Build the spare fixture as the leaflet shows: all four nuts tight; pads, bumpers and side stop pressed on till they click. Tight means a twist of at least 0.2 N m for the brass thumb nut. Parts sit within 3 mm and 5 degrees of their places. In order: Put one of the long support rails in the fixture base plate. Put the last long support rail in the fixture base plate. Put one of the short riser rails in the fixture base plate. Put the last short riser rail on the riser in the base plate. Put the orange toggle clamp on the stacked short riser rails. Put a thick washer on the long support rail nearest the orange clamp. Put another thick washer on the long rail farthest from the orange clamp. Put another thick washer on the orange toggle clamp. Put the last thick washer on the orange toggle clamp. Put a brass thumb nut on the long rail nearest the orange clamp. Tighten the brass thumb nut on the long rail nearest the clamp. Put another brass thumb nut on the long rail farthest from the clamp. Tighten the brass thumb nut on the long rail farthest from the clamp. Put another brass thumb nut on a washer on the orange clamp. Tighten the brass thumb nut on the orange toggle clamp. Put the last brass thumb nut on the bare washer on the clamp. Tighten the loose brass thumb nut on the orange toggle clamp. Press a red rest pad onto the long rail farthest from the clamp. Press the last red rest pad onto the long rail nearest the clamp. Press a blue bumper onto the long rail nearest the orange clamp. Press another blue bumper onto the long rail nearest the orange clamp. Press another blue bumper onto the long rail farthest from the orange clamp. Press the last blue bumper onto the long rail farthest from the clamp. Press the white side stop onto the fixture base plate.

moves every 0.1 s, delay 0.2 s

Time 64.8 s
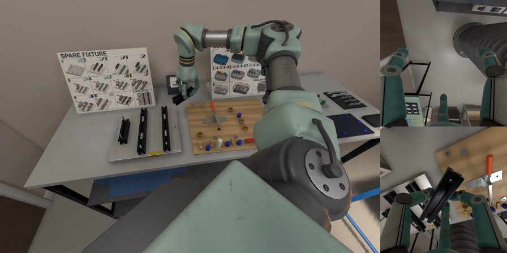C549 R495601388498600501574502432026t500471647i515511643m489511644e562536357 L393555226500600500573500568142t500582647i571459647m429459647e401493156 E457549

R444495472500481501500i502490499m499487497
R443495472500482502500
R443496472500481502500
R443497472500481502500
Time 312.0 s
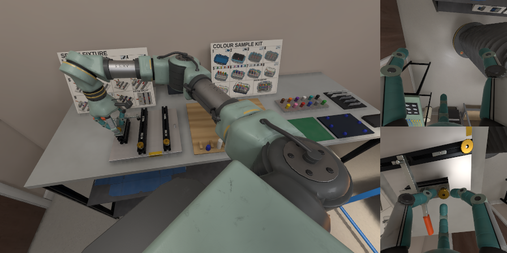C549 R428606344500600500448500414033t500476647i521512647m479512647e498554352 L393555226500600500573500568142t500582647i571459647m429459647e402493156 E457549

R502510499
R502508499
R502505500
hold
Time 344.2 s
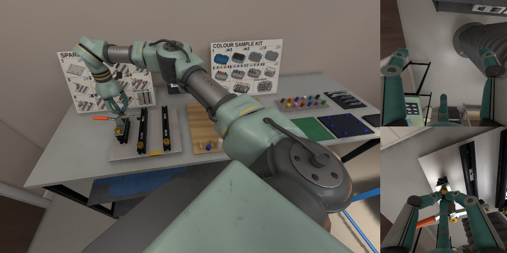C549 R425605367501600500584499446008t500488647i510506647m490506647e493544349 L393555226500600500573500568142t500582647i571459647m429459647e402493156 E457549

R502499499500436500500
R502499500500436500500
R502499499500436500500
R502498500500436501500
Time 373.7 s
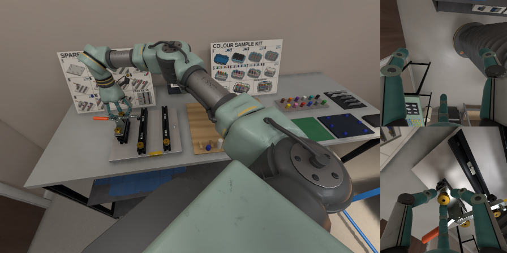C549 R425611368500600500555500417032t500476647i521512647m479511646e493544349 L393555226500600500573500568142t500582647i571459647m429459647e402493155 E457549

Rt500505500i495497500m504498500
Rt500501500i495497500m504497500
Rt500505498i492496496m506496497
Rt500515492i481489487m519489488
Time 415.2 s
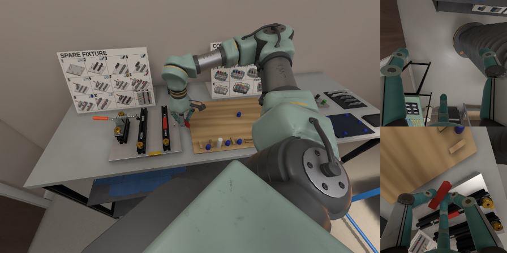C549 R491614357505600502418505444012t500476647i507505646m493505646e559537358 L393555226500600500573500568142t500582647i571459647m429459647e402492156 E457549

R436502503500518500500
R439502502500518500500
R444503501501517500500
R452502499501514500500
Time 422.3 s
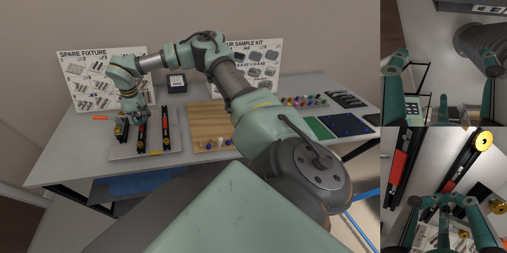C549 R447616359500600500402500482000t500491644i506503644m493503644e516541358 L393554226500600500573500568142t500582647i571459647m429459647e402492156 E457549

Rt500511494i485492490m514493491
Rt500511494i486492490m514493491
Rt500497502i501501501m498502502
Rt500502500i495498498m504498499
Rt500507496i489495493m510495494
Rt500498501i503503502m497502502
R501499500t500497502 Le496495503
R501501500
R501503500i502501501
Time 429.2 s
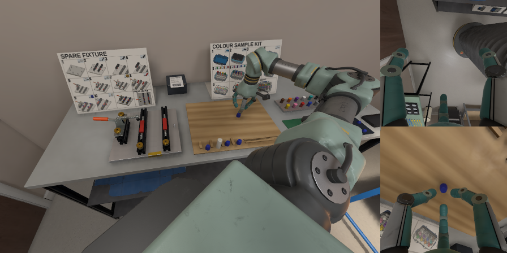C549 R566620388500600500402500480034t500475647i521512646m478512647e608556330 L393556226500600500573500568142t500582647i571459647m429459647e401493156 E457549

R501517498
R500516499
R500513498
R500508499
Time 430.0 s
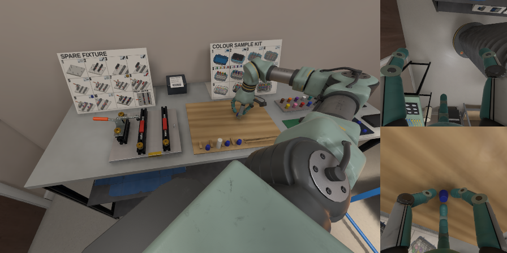C549 R567629387500600500402500480034t500475647i521512646m478512647e607556331 L393556226500600500573500568142t500582647i571459647m429459647e401493156 E457549

Rt500505500i496498500m505498500
hold
Rt500505500m505497500
Rt500505500i496498500m505497500
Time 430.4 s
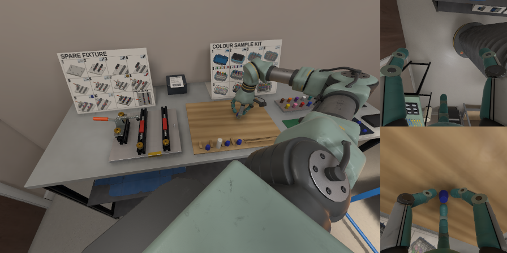C549 R567629388500600500402500480030t500478647i520511646m480512647e607556331 L393556226500600500573500568142t500582647i571459647m429459647e401493156 E457549

Rt500505500i496498500m505497500
Rt500505500i496498500m505497500
Rt500505500i496498500m505497500
Rt500502499i497498499m504498498
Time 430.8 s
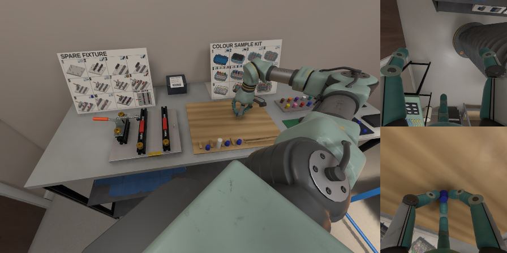C549 R567629388500600500402500480019t500483647i516509646m485509647e607556331 L393556226500600500573500568142t500582647i571459647m429459647e401493156 E457549

Rt500508496i490494495m511494494
Rt500513493i483490490m517490489
Rt500515492i481490488m518489488
hold
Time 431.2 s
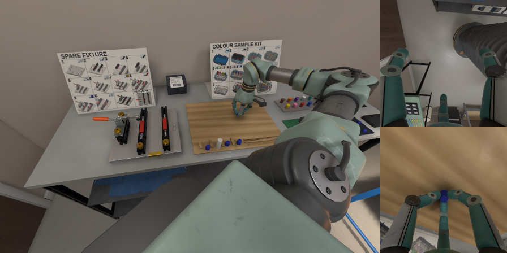C549 R567629388500600500402500480014t500485647i514508647m488507647e607556331 L393556226500600500573500568142t500582647i571459647m429459647e401493156 E457549

R500497498
R500494498
R500490499i483490489
R500485499
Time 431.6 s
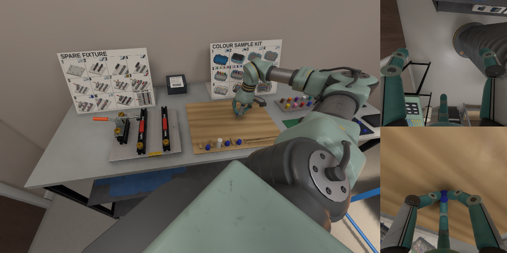C549 R567629387500600500402500480013t500486646i514508646m488507646e607556331 L393556226500600500573500568142t500582647i571459647m429459647e401493156 E457549

R500482498
R500480498
R501481499
R500484499
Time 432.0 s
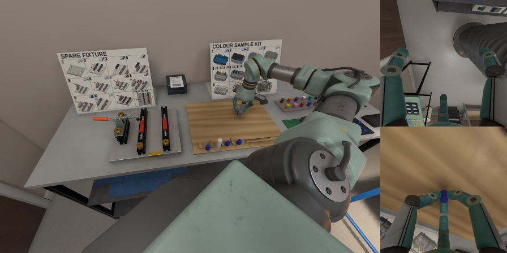C549 R567624387500600500402500480013t500486646i514508646m488507646e608556330 L393556226500600500573500568142t500582647i571459647m429459647e401493156 E457549

R500488499
hold
hold
hold
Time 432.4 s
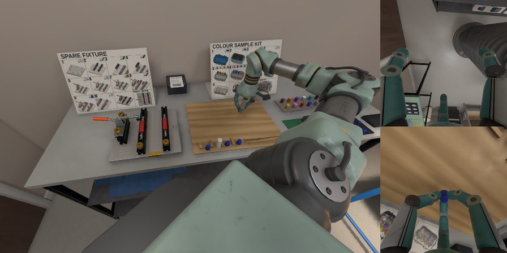C549 R567619388500600500402500480013t500486646i514508646m488507646e608555330 L393556226500600500573500568142t500582647i571459647m429459647e401493156 E457549

R494492496
R485486493500499500500
R472481489500497500500
R461481485500496500500
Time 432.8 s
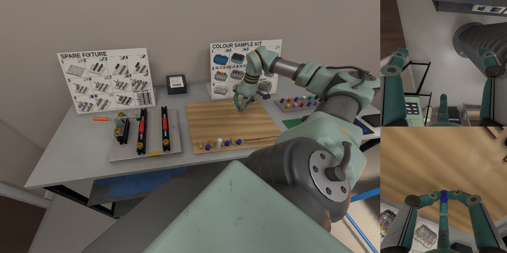C549 R565618387500600500402500480013t500486646i514508646m488507646e608555330 L393556226500600500573500568142t500582647i571459647m429459647e401493156 E457549

R451482481500496500500
R444483479500497500500
R441485477500497500500
R439486477499497500500
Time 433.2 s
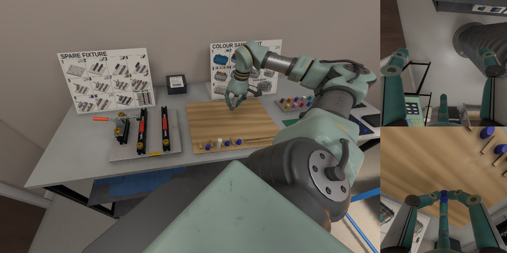C549 R551612382500600500403500476013t500486646i514508646m488507646e604553334 L393556226500600500573500568142t500582647i571459647m429459647e401493156 E457549

R439488477499496501500
R439489477500496501500
R439491477500496501500e458481526
R439491477500497500500
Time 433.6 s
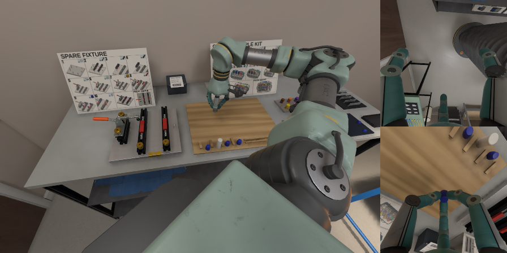C549 R526607373500600500404500471013t500486646i514508646m488507646e590546346 L393556226500600500573500568142t500582647i571459647m429459647e401493156 E457549

R439492476500497500500t500512494i484491491m515491491
R439493476500497501500t500511494i486492492m513492492
R439494477500496501500t500509495i488493493m511493493
R439495477
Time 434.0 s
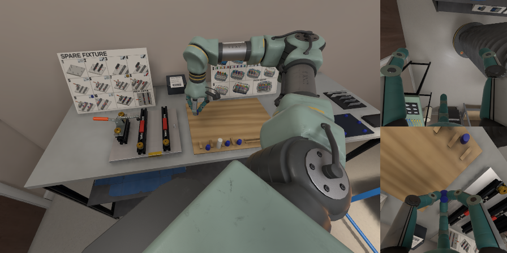C549 R506605366501600500405501468013t500486646i514508646m488507646e577540353 L393556226500600500573500568142t500582647i571459647m429459647e401493156 E457549

R440497477500497501500i488494493e438492513
R440500476500497501500
R440502476500496501500
R440503476500496500500
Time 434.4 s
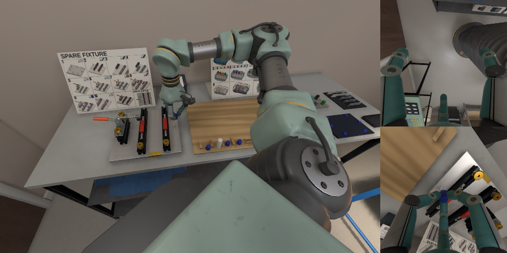C549 R481604356500600500407500463014t500485646i514508646m488507646e550536360 L393556226500600500573500568142t500582647i571459647m429459647e401493156 E457549

R443506478500496500500
R448510481500496501500
R458514484500497501500
R468516488500497501500
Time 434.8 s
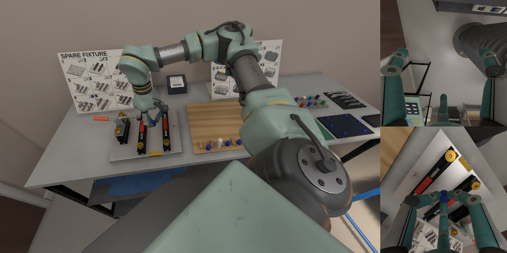C549 R462606349501600500409501459014t500485646i514508646m488507646e533537360 L393556226500600500573500568142t500582647i571459647m429459647e402493156 E457549

R480517492
R489515496
R496509498500499501500
hold
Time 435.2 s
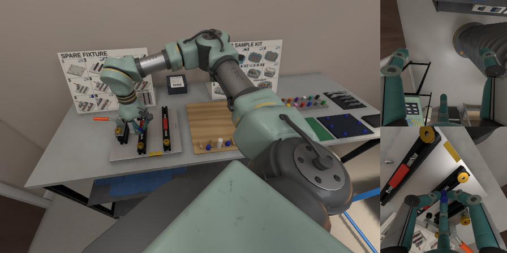C549 R450613345501600500410500456014t500485646i514508646m488507646e518542359 L393556226500600500573500568142t500582647i571459647m429459647e402493156 E457549

hold
R502499500
hold
hold
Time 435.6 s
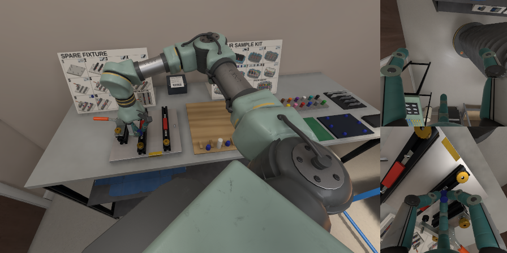C549 R449614345500600500410500456014t500485646i514508646m488507646e518542359 L393556226500600500573500568142t500582647i571459647m429459647e402493156 E457549

hold
R502499500
R503499500
hold
R502499500
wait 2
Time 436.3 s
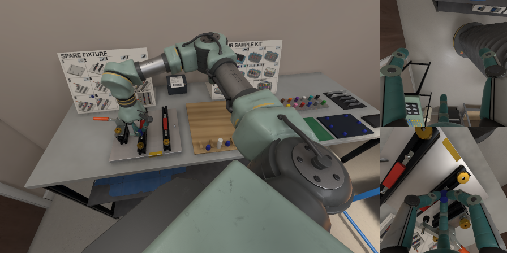C549 R450614345500600500410500456014t500485646i514508646m488507646e518543359 L393556226500600500573500568142t500582647i571459647m429459647e402493156 E457549

R500500500
R500501500
R500502501
R500503500
R501505500
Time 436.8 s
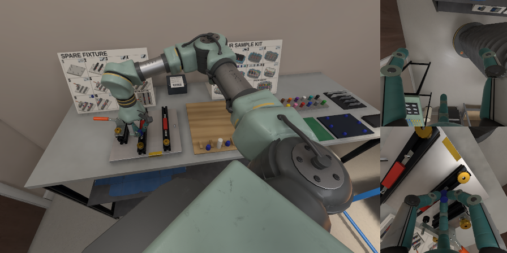C549 R450614345500600500410500456014t500485646i514508646m488507646e518543359 L393556226500600500573500568142t500582647i571459647m429459647e402493156 E457549

R501507499
R501507500m511492494
R501505500
hold
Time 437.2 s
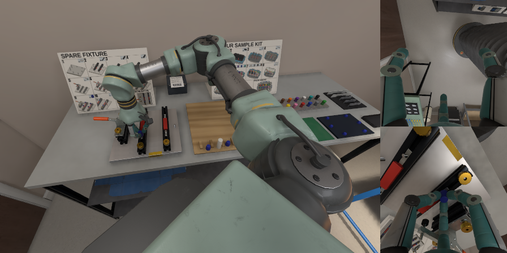C549 R449617346500600500410500456014t500485646i514508646m488507646e517545359 L393556226500600500573500568142t500582647i571459647m429459647e402493156 E457549

hold
hold
R501502499
R501505499
R501507499
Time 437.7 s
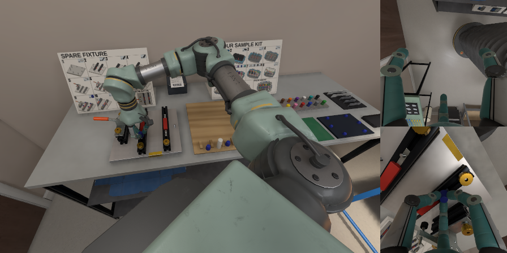C549 R449618346500600500410500456014t500485646i514508646m488507646e517545359 L393556226500600500573500568142t500582647i571459647m429459647e402493156 E457549

R501505500
R501505500t501512494i486493492m513492492
Rt501513494i484492491m515491491
Rt501515493i482491490m516490490
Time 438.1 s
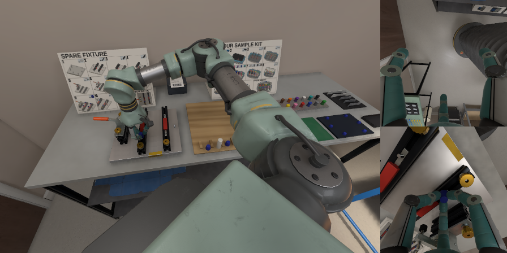C549 R449619346500600500410500456014t500485646i514507645m488506646e517546359 L393556226500600500573500568142t500582647i571459647m429459647e401493156 E457549

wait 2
R501502500
R501500500
R501498500
R501497500
hold
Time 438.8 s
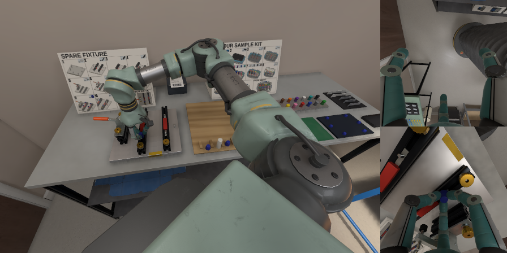C549 R449619346500600500410500456013t500486646i514508645m488506646e517546359 L393556226500600500573500568142t500582647i571459647m429459647e401493156 E457549

hold
Rt500507497i491495496m508495496
R501497500t500499500i500499500m500499500
R504490499500497500500t500499500i501501500m499501500
R509482498500493500500t500498499i502501499m498501499e505484500
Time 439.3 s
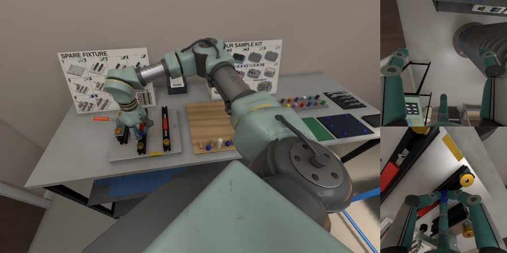C549 R449619346500600500410500456015t500485646i515508646m488507646e517546359 L393556226500600500573500568142t500582647i571459647m429459647e402493156 E457549

R522477497500487500500t500496499i503502499m497502499e517480502
R535478495500482500500t500499500i501500500m498501500
R550483493500478500500t500493501i506503501m493504501
R558488492500476500500i504503501
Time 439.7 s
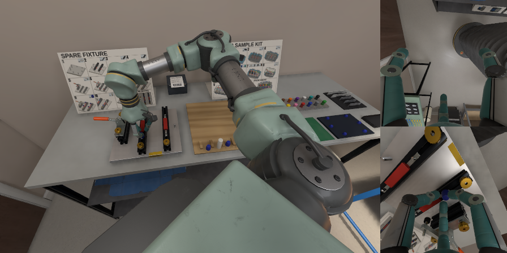C549 R456612345500600500417500444021t500482646i517509645m485508646e524540360 L393556226500600500573500568142t500582647i571459647m429459647e402493156 E457549

R563494492500475500500i504503501m495503501
R563498492500475499500t500498500m497502500
R563502491499475499500t500499500
R563504491499476499500
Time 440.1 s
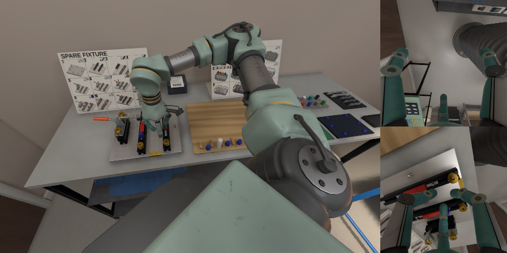C549 R477609342499600500439500421032t500476646i521512647m479512647e544537361 L393556226500600500573500568142t500582647i571459647m429459647e401493156 E457549

R564508490500476500500
R563510490500476500500
R559511490500477499500
R553511492500479499500
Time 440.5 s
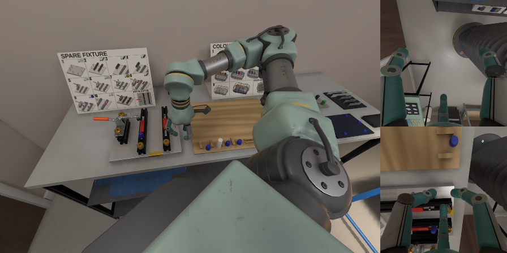C549 R497612339499600500462500407034t500475646i521512647m478512646e561539358 L393556226500600500573500568142t500582647i571459647m429459647e401493156 E457549

R544511493500481499500
R535510494500483500500
R525509496500485500500
R517508497500488500500
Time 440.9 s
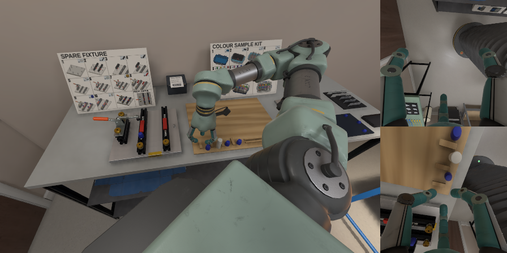C549 R517617336500600500491500400034t500475646i521512647m478512646e585545349 L393556226500600500573500568142t500582647i571459647m429459647e401493156 E457549

R509506498500492499500
R504502499
hold
hold
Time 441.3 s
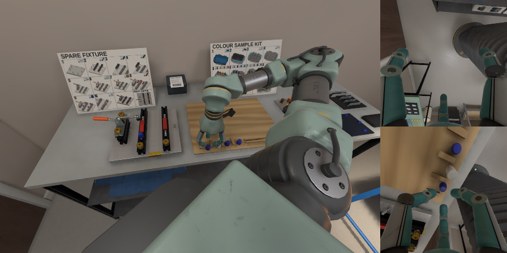C549 R521619336500600499503499400034t500475646i521512647m478512646e590547346 L393556226500600500573500568142t500582647i571459647m429459647e401493156 E457549

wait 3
R500499499
R499499499
hold
hold
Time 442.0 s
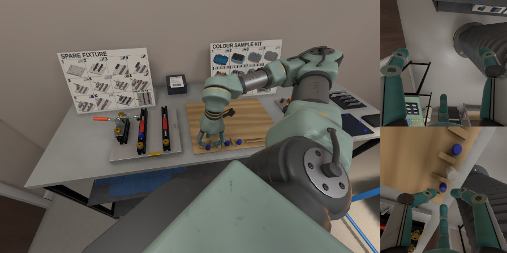C549 R521619336500600500502500400034t500475646i521512647m478512646e590547346 L393556226500600500573500568142t500582647i571459647m429459647e401493156 E457549

hold
R501505499
R502511500
R503516501
R502518501
